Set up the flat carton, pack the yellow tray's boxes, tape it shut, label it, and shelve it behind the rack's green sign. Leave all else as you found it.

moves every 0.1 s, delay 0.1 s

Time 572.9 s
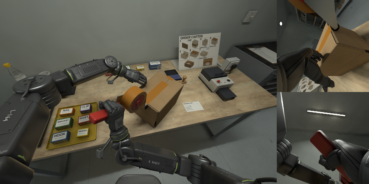C548 R469577308434480572540409511000t518543592i518531568m504526568r494519565l486523574e561623262 L502613369535585538412517544072t513503604i517418605m503418605r489418603l477418589e424565307 E500549

L500506499
Rl504499496
hold
R502502502
R502504503
R502507503502499498500
R503510503
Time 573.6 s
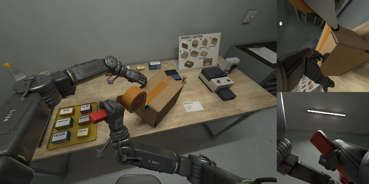C548 R468578309434480572540409511000t518543592i518531568m504526568r494519565l486522573e561623262 L502613369535585539412516544072t513503604i517418605m503418605r489418603l477418589e424564307 E500549

R504513504
R504514505 L501507500500501503500
R504514505
R503514505
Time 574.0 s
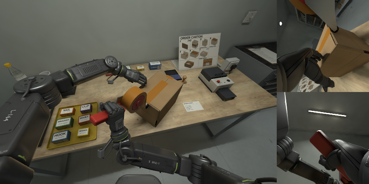C548 R468581309434480573538408510000t517543592i518531568m504526568r494519565l486523573e562623263 L502613370535585539412516544071t513503604i517420605m503418605r489418603l477418589e425565308 E500549

R504515506 Li506510502
R505516508 Li506509502
R505516508
R504516507 Li506508501
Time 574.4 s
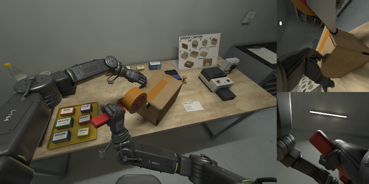C548 R468584309434480573536407508000t517543592i518531568m504526568r494519566l486524574e563623264 L502613370535585539412516544071t513503604i517421606m503418605r489418603l477418589e425565308 E500549

R503515506 Li507508501
R504512506
R504510507 Li507507500
hold
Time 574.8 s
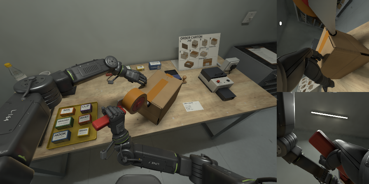C548 R468587309435481573535407506000t517543592i518531568m504526568r494520566l486525575e563623264 L502613370535585539412516544071t513503604i517420606m503418605r489418603l477418589e425565309 E500549

Li507507500
Li507506501
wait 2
R504501507 Li507506501
R504497507
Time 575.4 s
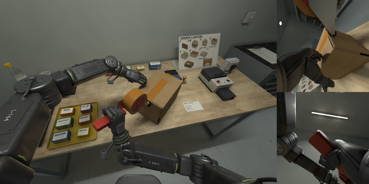C548 R468588309435481573534406506000t517543592i518531568m504526568r494520566l486525575e563623264 L502613370535585539412516544072t513503604i517420605m503418605r489418603l477418589e425565308 E500549

R504492506 Li508505501
R503490505
R502490503
R500492500
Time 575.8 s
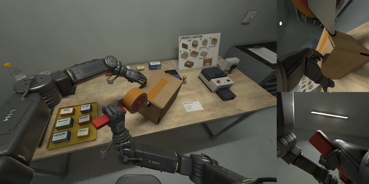C548 R468585309434481573535407507000t517543592i518531568m504526568r494520566l486524574e563623263 L501613369535585538412517544072t513503604i519419605m503418605r489418603l477418589e424564307 E500549

R498496497 Li506506501
R497499494
R496501493499499502500t500512493r499500495 Li504509502
R496503493
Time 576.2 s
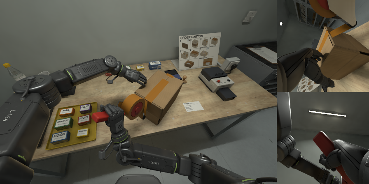C548 R467584308433480572539408510000t518545592i518532569m504526568r494518564l486522572e561623262 L501613369536586538412517545074t513503604i520416605m503418605r489418603l477418589e424564306 E500549

Li503510502
Li503511502
hold
R501499500501500498500 Li503512502
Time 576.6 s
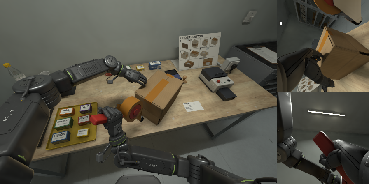C548 R466585306433479572540409511000t517545592i518532569m504526568r494518564l486522572e560623262 L501613369535586538412517545074t513503604i519416605m503418605r489418603l477418589e424564307 E500549

hold
Li502512501
R503499500 Li502513501
R505499500501500499500
R508498501502499499500
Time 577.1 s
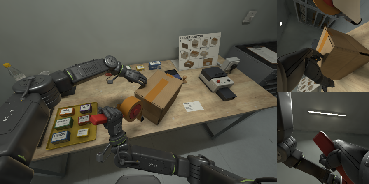C548 R467585306433479572540409511000t517545592i518532569m504526568r494518564l486522572e560623262 L501613369536586538412517545073t513503604i518418605m503418605r489418603l477418589e424564307 E500549

R511497501504498499500
R514496502505497500500
R515496502505497500500
R515496502505497500500 Li503512502
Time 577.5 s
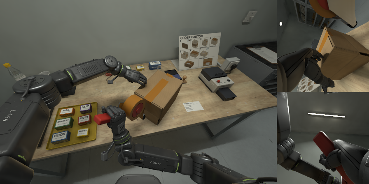C548 R470584307432476569540409508000t517545592i518532569m504526568r494518564l486522572e565622264 L501613369536586538412517545072t513503604i518418605m503418605r489418603l477418589e424564307 E500549

R514496501505498500500
R514496501505498500500
R514496502505498500500
R513495503504498500500 Li502512502
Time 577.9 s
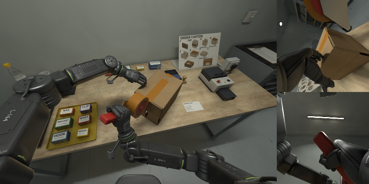C548 R475582307430471566541409505000t517545592i518532569m504526568r494518564l486522572e569620266 L501613369536586538412517545072t513503604i518418605m503418605r489418603l477418589e424564307 E500549

R511494504504498499500
R509494504504499498500
R508494505504499498500
R507492506503500498500
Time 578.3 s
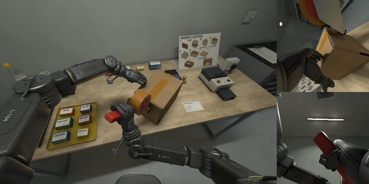C548 R478581308429469563541409502000t517545592i518532569m504526568r494518564l486522572e573619268 L501613369536586537412517545072t513503604i518418606m503418605r489418603l477418589e424564307 E500549

R506490507502500498500 Li503512501
R505489507e503498502
R505490505
R504493504
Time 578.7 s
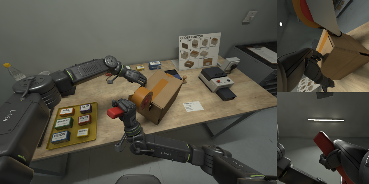C548 R479578310429469563541409501000t517545592i518532569m504526568r494518564l486522572e574618269 L501613369536586537412517545072t513503604i518418605m503418605r489418603l477418589e424564307 E500549

hold
R502498502502500498500
hold
hold
hold
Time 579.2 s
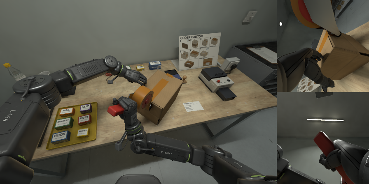C548 R480577311429468563541409501000t518545592i518532569m504526568r494518564l486522572e574618269 L501613369536586538412517545072t513503604i518418605m503418605r489418603l477418589e424564307 E500549

R500500499502499497500
R499501498503499496500
R497503496505499495500
R495504494506499494500
R495507493507499493500
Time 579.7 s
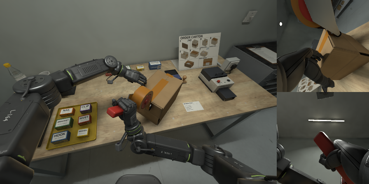C548 R479578310428469562539408499000t518545592i518532569m504526568r494518564l486522572e574618270 L501613369536586537412517545072t513503604i518419605m503418605r489418603l477418589e424564307 E500549

R496508493506499493500 Li503511501
R497509494506499494500
R498507496
R499505498
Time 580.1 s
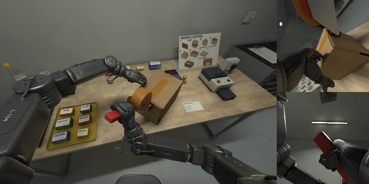C548 R477580308427469560535407494000t518545592i518532569m504526568r494518564l486522572e575617270 L501613369536586538412517545072t513503604i518418605m503418605r489418603l477418589e424564307 E500549

Li503511502
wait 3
R502500501502500497500
R502501502
R501503502503499497500
